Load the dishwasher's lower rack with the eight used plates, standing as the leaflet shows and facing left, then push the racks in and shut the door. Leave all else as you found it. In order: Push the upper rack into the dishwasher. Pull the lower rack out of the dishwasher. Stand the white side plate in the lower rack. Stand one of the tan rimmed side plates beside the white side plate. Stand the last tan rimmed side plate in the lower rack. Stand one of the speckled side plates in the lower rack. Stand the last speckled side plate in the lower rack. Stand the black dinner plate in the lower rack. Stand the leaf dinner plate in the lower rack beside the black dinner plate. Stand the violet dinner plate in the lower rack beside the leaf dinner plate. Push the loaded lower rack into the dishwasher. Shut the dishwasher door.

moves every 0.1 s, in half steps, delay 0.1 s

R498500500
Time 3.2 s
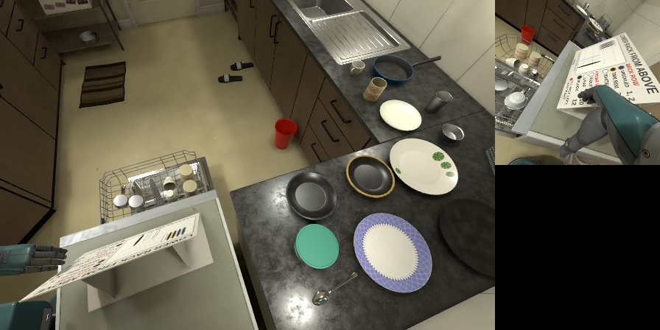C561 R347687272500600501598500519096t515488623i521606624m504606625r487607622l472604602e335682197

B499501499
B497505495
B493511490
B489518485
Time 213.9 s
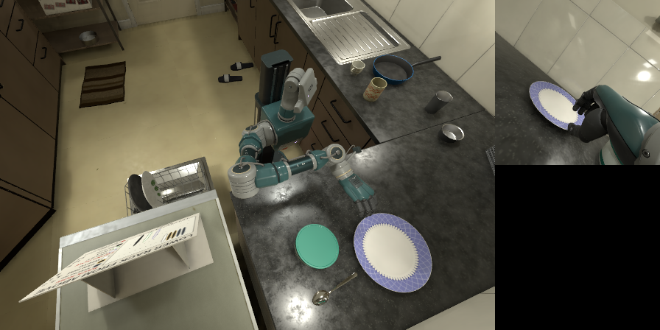C561 R608699315533581452545442432025t515527625i521567625m504567625r488568622l472569609e500673332

R523576481e520542476
R525546473496500499500e519530484
R525520469498500498500e515518491
R521512472
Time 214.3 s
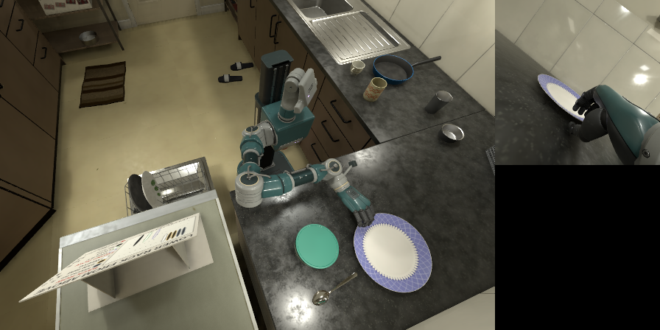C561 R613712309536577447543436437021t515531624i521567625m504567625r488568622l472569609e505682327

R521508472t499495501
R521508472t499498501i500499500m500497500r500497500l500497500
R514506479t499500501i500496500m500495500r500495500l500495500
R508506488t500495501m500495500r500495500l500494500
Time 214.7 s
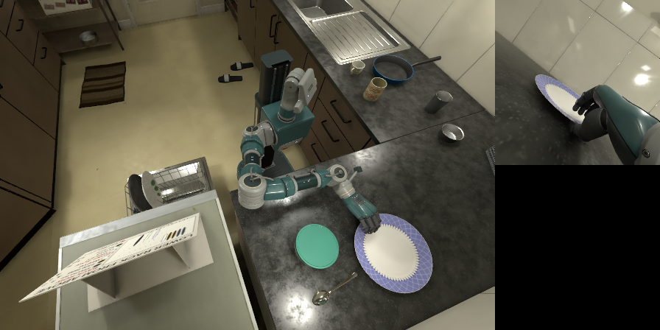C561 R617713304537577447543436437018t515533623i521567625m504565625r488566622l472568609e507684326

R505504495i500496500m500495500r500494500l500494500
R504500497i500496500m500495500r500495500l500494500
R504500497i500496500m500495500r500494500l500494500
R504498499i500496500m500495499r500494500l500494500
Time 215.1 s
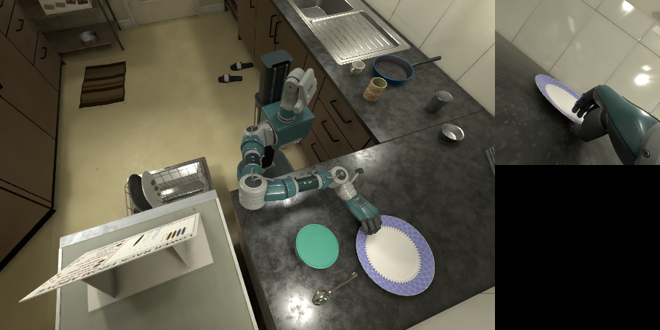C561 R617713302537576447543436437013t515532623i521561625m504559626r488559622l472560609e508684326

R504498499i500496500m500495500r500494500l500494500
R504496499i500496500m500495500r500494500l500495500
R502496502i500496500m500496500
R500494502i500496500m500497500
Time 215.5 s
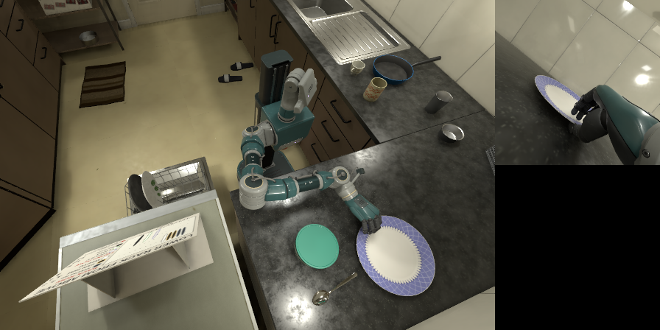C561 R618712302536577447543436437011t515529624i521557625m504553625r488552622l472554609e508684326

R501492504i500495500
R501488504i500495500
R501480504t501512497i499496498m500498498r500497500l500497500
R500470502503500504500t502527492i499490495m500494497e498478509
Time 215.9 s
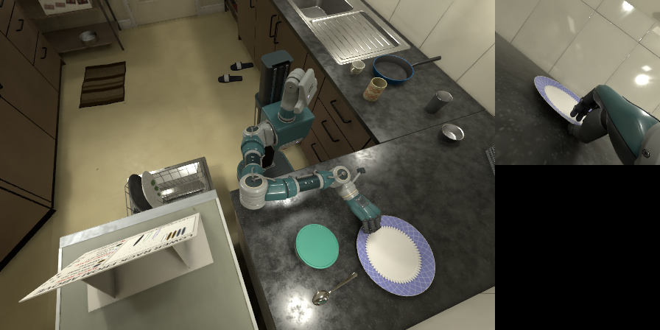C561 R618711302536577447543436437009t515527624i521551626m504551625r488551622l472553609e508683326

R502446502514500510500t504539483i498485491m500491495e499460518
R502424502523500516500t505537481i499484490m501490494r501493496e504450524
R499404504528500519500t505536481i497481490m501486493r501492496l500499500e511448528
R497394505530500519500i496481490m501486493e520448531
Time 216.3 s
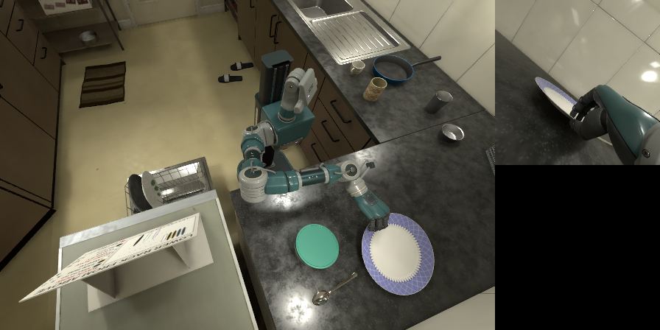C561 R618699302530585456548447430000t516536623i522549623m506550624r487548622l472550609e509676329

R496390509525500516500i498480490r501495498e526452532
R496388513519500513500e532456531
R494388513512500508500e532460531
R494388511509500506500t503534481i498478487e535462532
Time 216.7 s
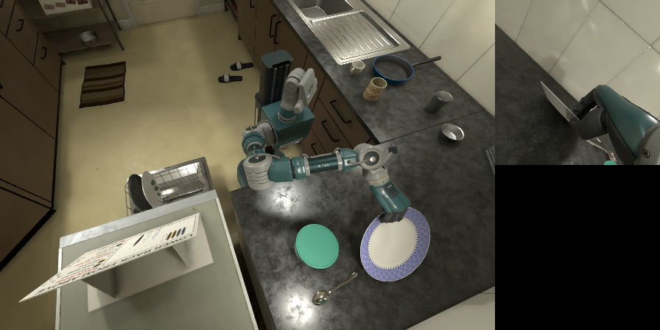C561 R616676304520594471553465423000t517538623i520551625m504548625r488545620l472549609e513666336

R494388511512500508500e548460540
R496394513516500511500e568460548
R498414513519500513500t502532483i498475486e574468547
R500436508516502511500e574476545
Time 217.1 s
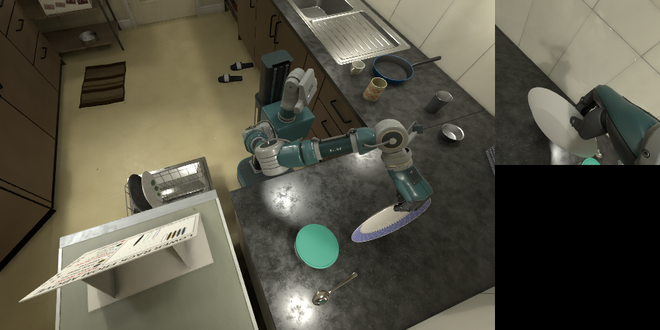C561 R615654307513597482555477420000t517540622i521552625m504548625r488546621l472549609e523657345

R499448504514502512500e581482552
R497458507512500510500t501530484i498474485m501487491e579490554
R499478506507500505500
hold
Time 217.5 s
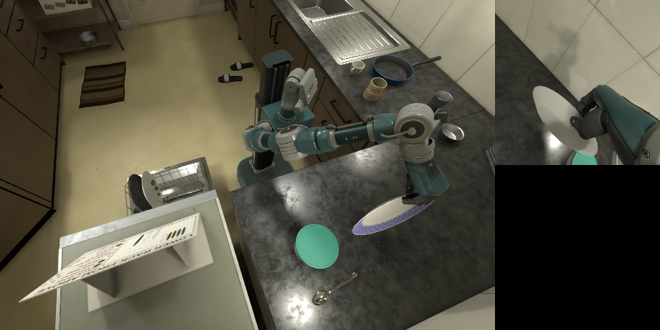C561 R614644308506600492556490418000t517540622i521552625m504548625r488545621l472549609e540653355

R498498500
hold
B498499500
B491497499
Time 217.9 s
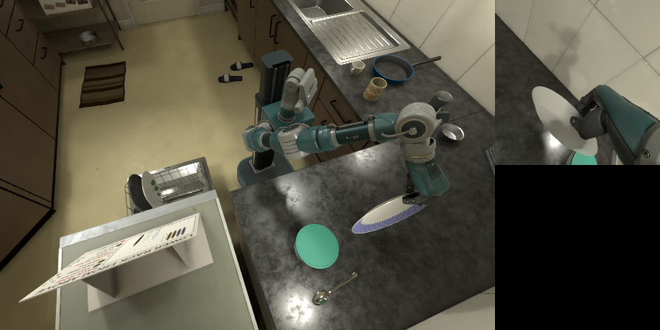C561 R614644308506600492556490418000t517540622i521552625m504548625r488545621l472549609e542653357

B480494497
B468491495
B457487494
Rt500530484i498473484m501487491r501498499 B449484493
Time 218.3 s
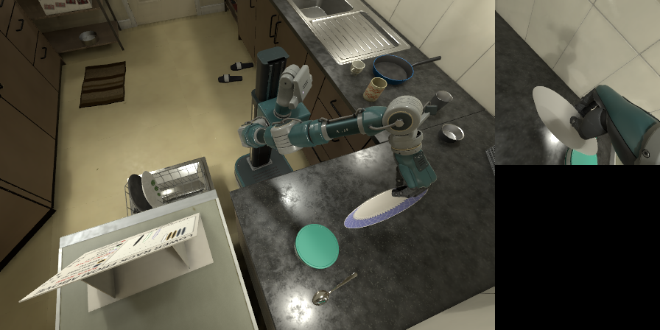C561 R607644315506600492555490417000t517540622i521552625m504548625r488545621l472549609e536653363

B442482492
B438482491
B436481490
Rt499529485r500499500 B437481490
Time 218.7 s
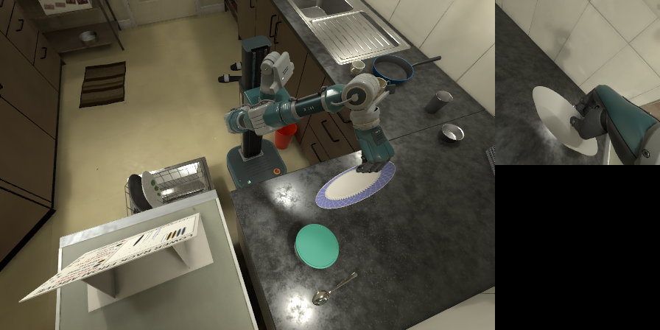C561 R586644333506600492553490416000t517540622i521552625m505548625r488545621l472549609e518653381

B439482491
B444483492
B451485493
B460488494
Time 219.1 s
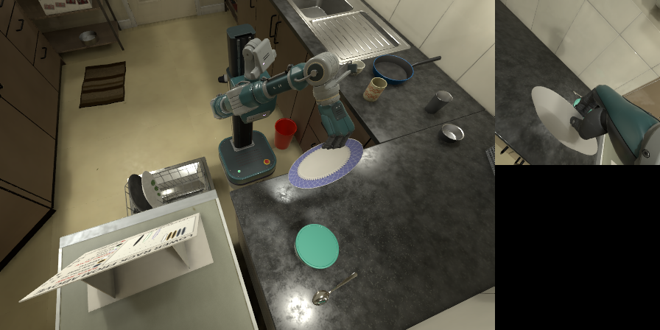C561 R566644352505600492551490414000t517539622i521552625m505548625r488546621l472549609e499653402

B471491496
B482495498
hold
hold
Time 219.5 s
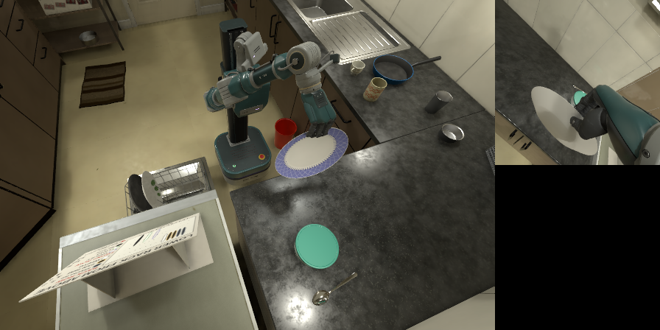C561 R557644360505600492550490414000t517539622i520552625m505548625r488546621l472549609e489653413

hold
hold
Rt499529485i498473484m501486490
hold
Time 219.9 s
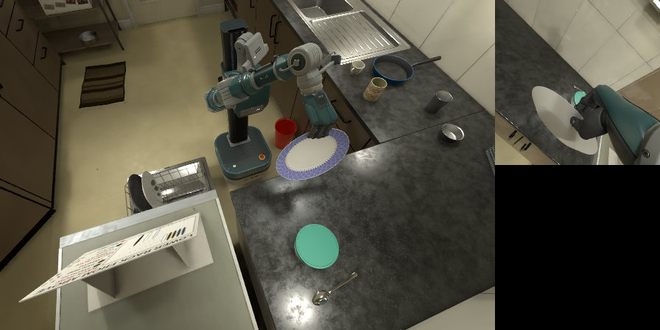C561 R558644359505600492550490414000t517539622i521552625m505548625r488546621l472549609e489653413

hold
hold
R495498507500498500500
R490496510
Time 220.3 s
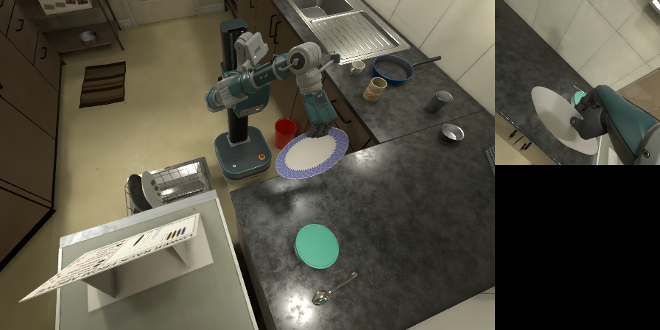C561 R558644360505600492550490414000t517539622i521552625m504548625r488546621l472549609e489653413

R476496515500494502500t498529486
R467496520503490504500
R453498529505486503500
R440500538505484503500
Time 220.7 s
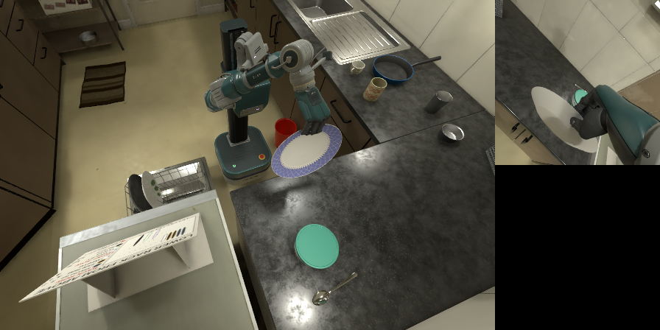C561 R552643363504600493555492417000t516539622i521551625m504548625r488546621l472549609e482652411

R421508545505478505500
R406516552505472507500e391518472
R397532556507470507500e381530472
R393544559507468507500e379542474
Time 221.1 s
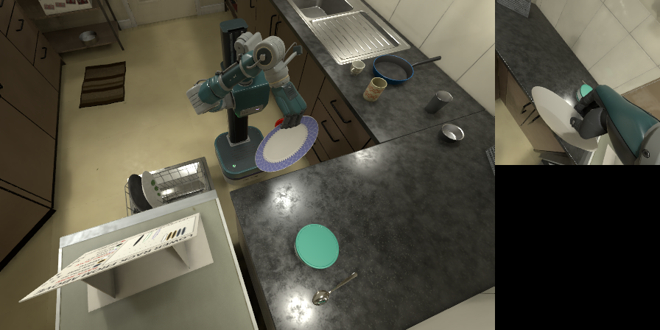C561 R534646372501600497568497427000t516539623i521551625m504548625r488546621l472549609e462654405

R392560555506468509500e381554475
R395570550503468507500e386564481
R400578543503470507500e392572488
R405584536503472507500e397578495
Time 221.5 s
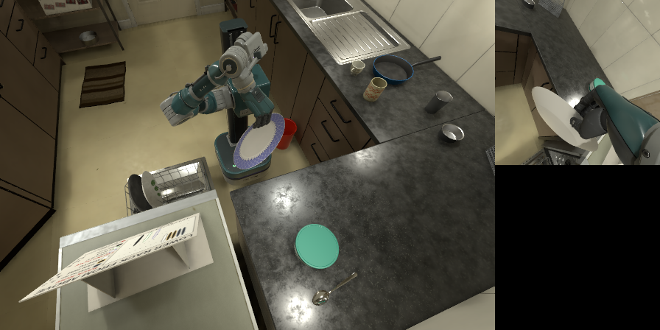C561 R511660383497600499583502444000t516539623i521551625m504548625r488546622l472549609e436665400

R408590528503472507500e401582502
R406594520501474506500e401588515
R403596516499474506500e404590528
R403596512499476506500e406590540
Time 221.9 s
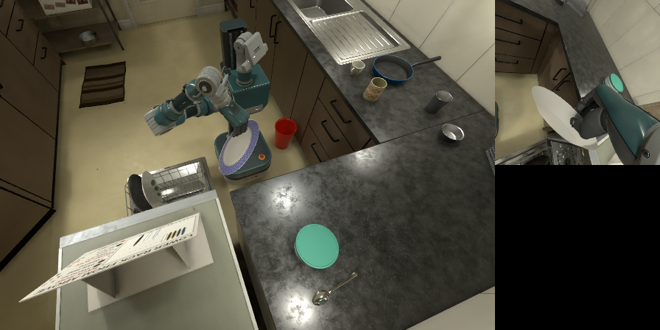C561 R491680387493600499592506461000t516538623i521551625m504548625r488546622l472549609e415682401

R401592506500476508500e412586551
R403590502500476508500e420580562
R404588498500476508500e426574573
R404584496498478509500t498530485i498473484m502485490r500499499
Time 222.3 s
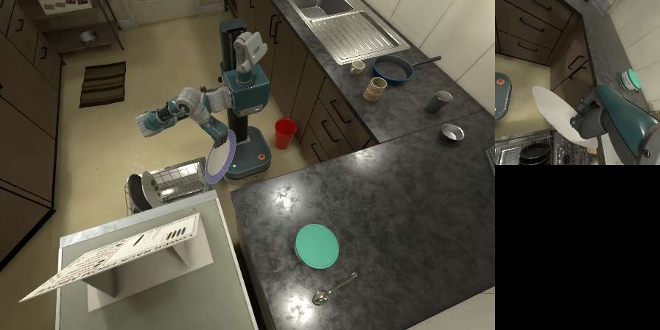C561 R469700388488599496597511478000t516538623i521551625m504548624r488546622l472549609e396700411

R399580495498478509500
R395580493498478509500
R393576494498478509500
R395574493498478509500
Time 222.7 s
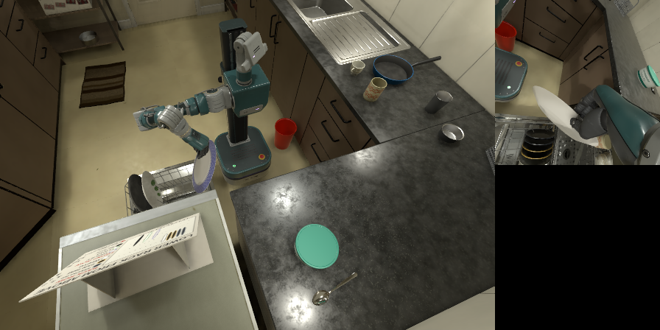C561 R447718386484598492599516494000t515538623i520550624m504548624r488547621l472549609e384713429

R395572493498478511500
R393572496498480513500e484526566
R394570500498480513500e489524559
R395570503500478512500e492520554
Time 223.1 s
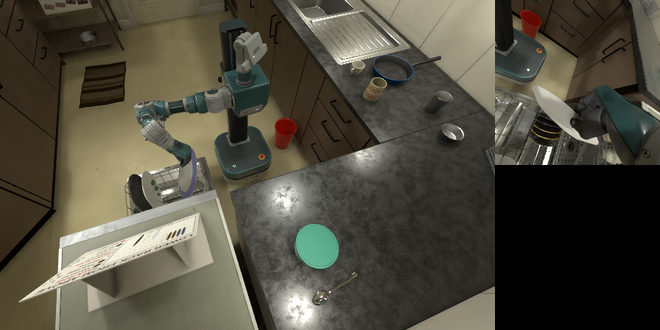C561 R424734384478597488597523508000t515538623i520550624m504548624r488547621l472549609e379719445

R394572510500478512500
R393576514500480512500
R391580516501482514500
R393580516501482514500
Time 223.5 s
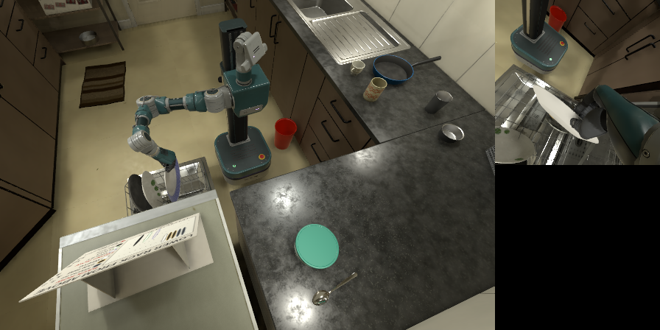C561 R401750386473595485593530523000t515537623i520550624m504548624r488547621l472549609e377722457

R396578520501482514500e500508535
R402574522501482514500
R415566524502484512500
R429558525502488510500
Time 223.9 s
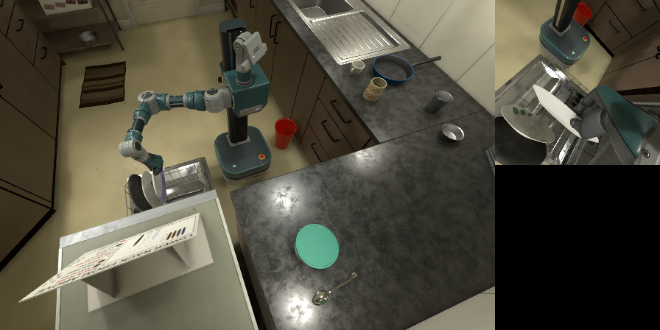C561 R378767390466592482586538535000t515537623i520549624m504548624r488547621l472549609e377723465

R447548522500490510500
R463536517500492508500
R476522511t498531484m502484489r500499500
R487514505501498504500
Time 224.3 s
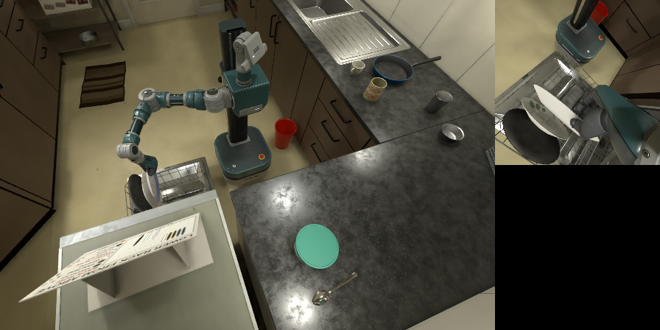C561 R367777394462591481581542541000t515537623i520549624m504548624r488547621l472549609e377723469

R496506501
R500500500
hold
hold
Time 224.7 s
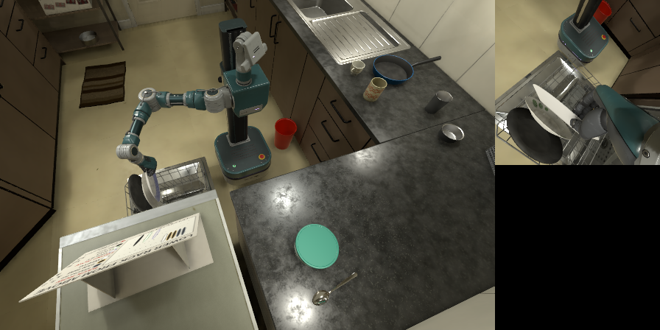C561 R366779394461590481580543541000t515537623i520549624m504548624r487547622l472549609e377723469

hold
hold
R504498499
hold
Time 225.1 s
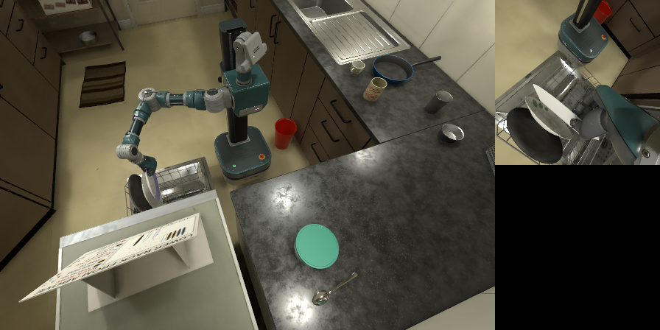C561 R366779394461590481580543541000t515537623i520549624m504548624r487547622l472549609e377723469

hold
R502496500
hold
hold
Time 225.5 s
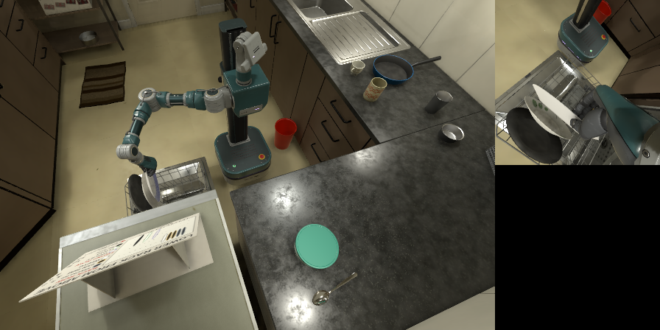C561 R366779394461590481580543541000t515537623i520549624m504548624r487547622l472549609e377723469

R507510503e500508500
R509522506500498500500e501510504
R510528508
R507528505
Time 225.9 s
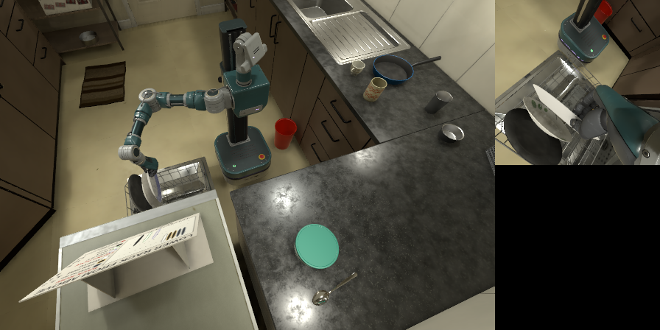C561 R367782394462590481580543542000t515537623i520549624m504548624r487547622l472549609e377724470

R505536503t500532483i498476485m501485489r501498499
R504542501
R502544502
R502544502
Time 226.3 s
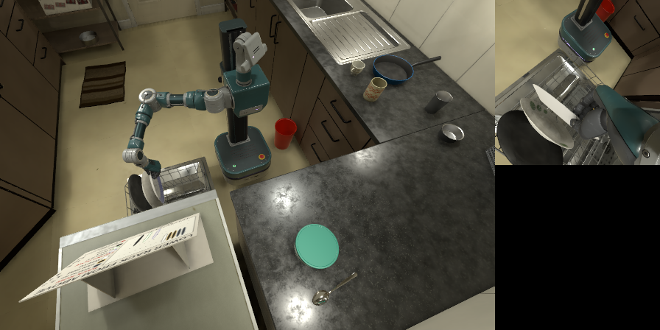C561 R368790395462590481580543542000t515536623i521548624m505547624r488547622l472549609e377724470

R504544501e501510494
R509546502498498500500
R513546504
R515546505
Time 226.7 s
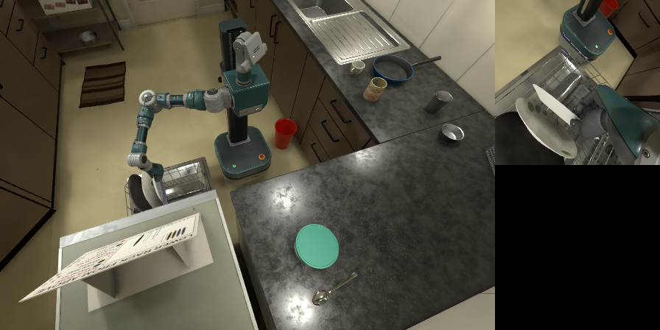C561 R369801395462590480580543542000t515536623i521548624m505547624r488547622l472549609e377725468

R515544505
R515540505
R513534504
R506528501e500510490
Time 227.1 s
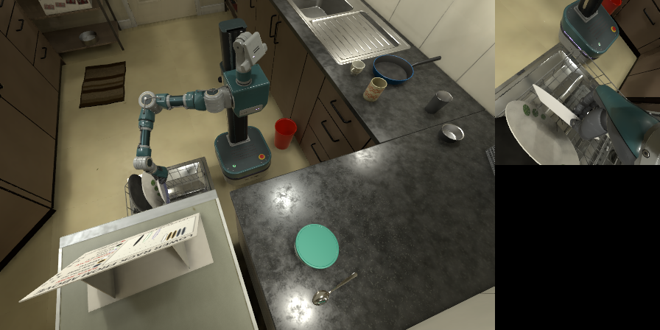C561 R372810396462590480580543542000t515536623i521548624m505547624r488547622l472549609e377726467

R489518496
R474508491
R466508490t501534483i498478486m501487491
R465508488
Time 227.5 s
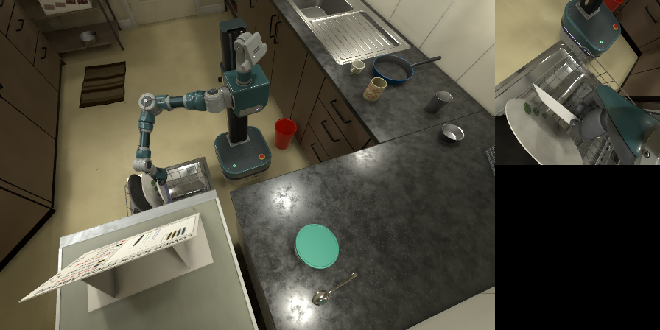C561 R368813395462590480580544542000t515535623i521547623m505546623r488546622l472549609e377727465

R465508486
R467508488t500527489i499484491m501491494r500499500
R480506493t500510497i500494497m500497498r499500500
R496502499t500500499i500501500m500501500r500501500l500501500
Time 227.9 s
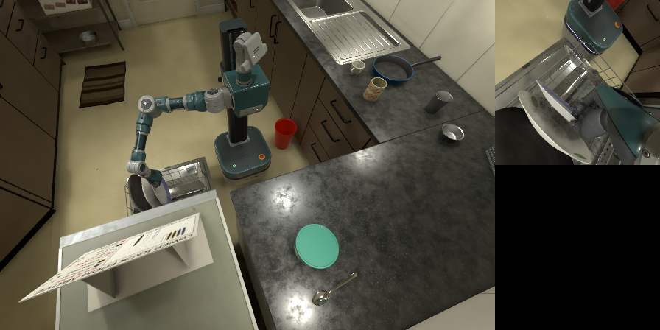C561 R361814392462590480580543542000t515534624i520547623m504546623r488546622l472549609e377726460

R504500501t500499499i500502500m500502500r500502500l500502500
R509498502t499499499i500502500m500503500r501503500l500503500
R511496504t499499499i500503500m500503500r500503500l500503500
R509496504t500496500i500509501m500508501r500508500l500507500
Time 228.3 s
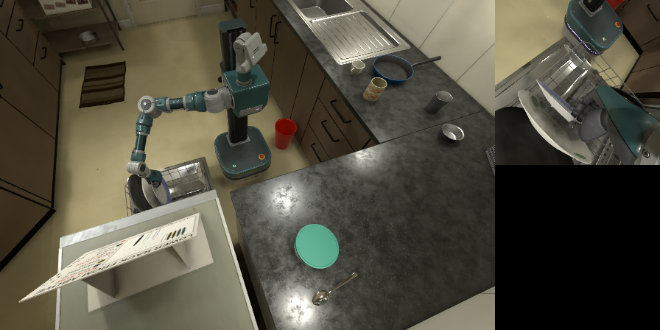C561 R362814392462590480580543542003t515531623i521549623m504549623r488548621l472552609e377726460

R507496503t500490501i500516502m500517502r500520501l500515500
Ri500515502m500515502r500515500
Rt500495501i500510501m500512501l500508500
Rm500505501r500505500l500507500
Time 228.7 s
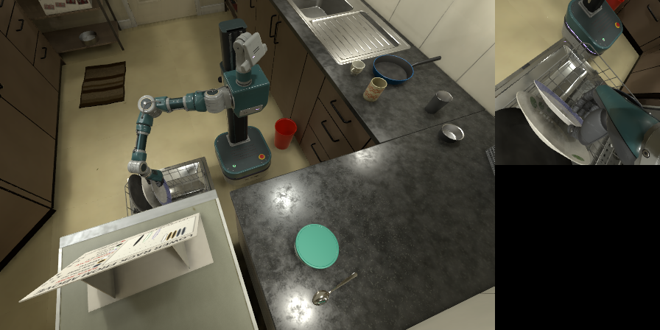C561 R363814392462590480579543542026t515522624i521564625m504564625r488565622l472565609e377726461

Ri500502500
Rl500504500
R502496502m500501500
R502490502
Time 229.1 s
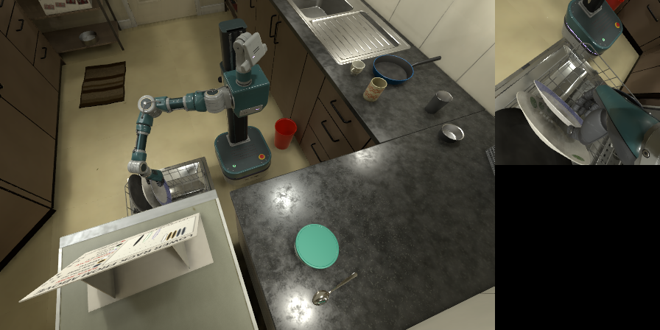C561 R363814392462590480580543542030t515522624i521567625m504567625r488568622l472570609e377726461

R503478504
R504462501
R509450502e501502516
R513442504t500501500e501502518
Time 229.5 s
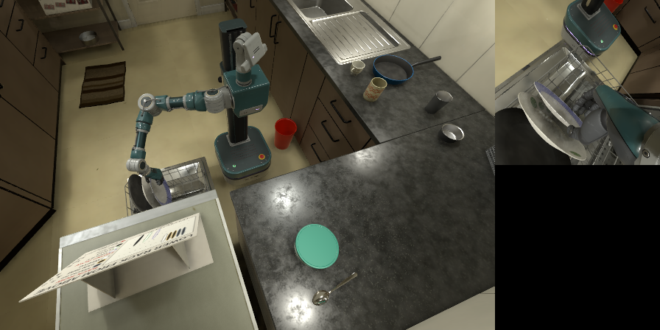C561 R364807393462590480579543542030t515522624i521567625m504568625r488568622l472571609e377726464

R520426500502502502500t500503500e500494512
R530404496507502505500t500503500e498488502
R539384489512504508500e497484486
R541374482514504512500e498484466
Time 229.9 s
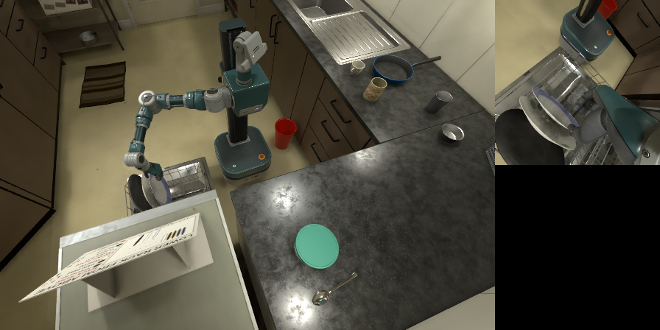C561 R368791393460590483579544543028t515525624i521567625m504568625r488568622l472571609e377725467

R547372477515504515500e499478449
R554374472514506520500e498460437
R558392471514506520500
R558422473512504520500
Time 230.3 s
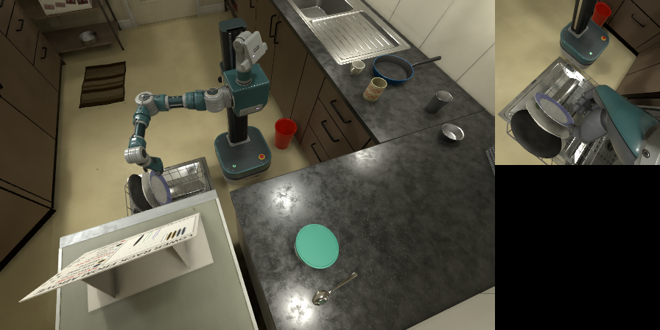C561 R378764388449586493575549544027t515525624i521567625m504568625r488568622l472571609e377719459

R562456472506504523500t500502500m500499500r500499500l500499500
R574490470504504530500t501508498i500496499m500498499
R581534475499502537500t500501500i500499500m500499500r500497500l500497500
R577584486491498538500t501511497i500494499m500497499
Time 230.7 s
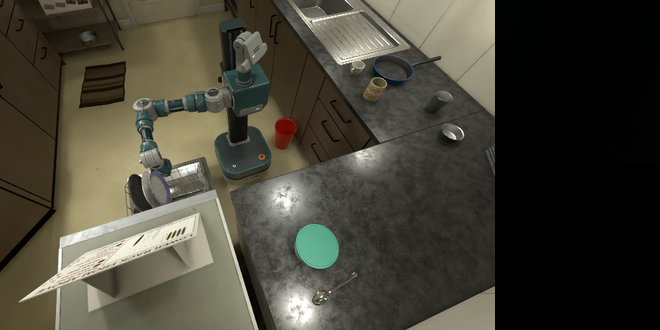C561 R391757382433575498566560545022t515529624i521566625m504567625r488568622l473570609e379716445

R562616505484494536500t499498501i500501501m500499501r499497500
R547628524479490530500t500502500i500499500m500499500l500497500
R534626540478488524500t501511497i500494498m500496499r500497500l500496500
R522618551477486521500t500501501i500497500m500496500
